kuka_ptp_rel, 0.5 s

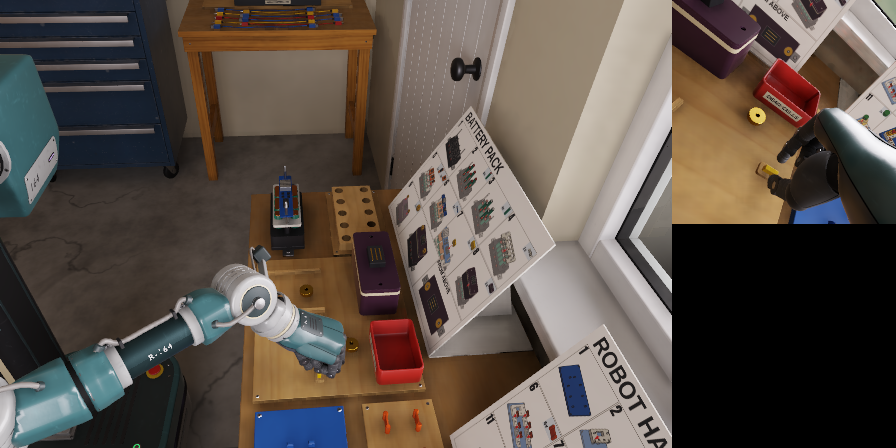R joints 55 62 -62 103 51 -61 41, 580 -264 39, -1 1 -100, 100 4 -1, 7, tips 15 31 124, 15 62 126, 6 43 74, -10 40 66, -21 39 60. Torso joints 601. Camera 563 -749 758, 6 75 -65, 100 -6 2

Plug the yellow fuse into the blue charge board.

PTP_REL {A1 -0.85, A2 -0.27, A3 -0.26, A4 -0.45, A5 -0.82, A6 0.93, A7 0.28}
GRIP(6.4)
